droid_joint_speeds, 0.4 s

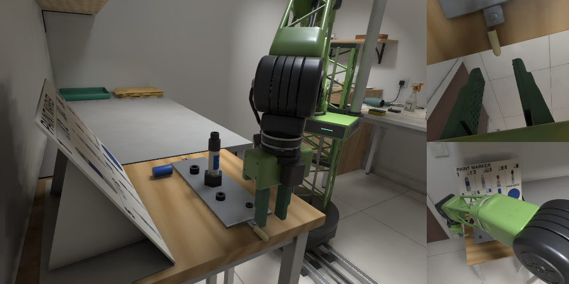R joints -16 55 69 0 55 129, 1021 278 851, 0 0 -100, -92 38 0, 36. Torso joints 580. Base. Camera 1392 436 1139, -73 -59 -34, -63 77 3

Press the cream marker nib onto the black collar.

[0.01, 0.06, 0.07, 0.00, -0.14, -0.01, 0.69, 0.000, 0.000, 0.000, 0.000]
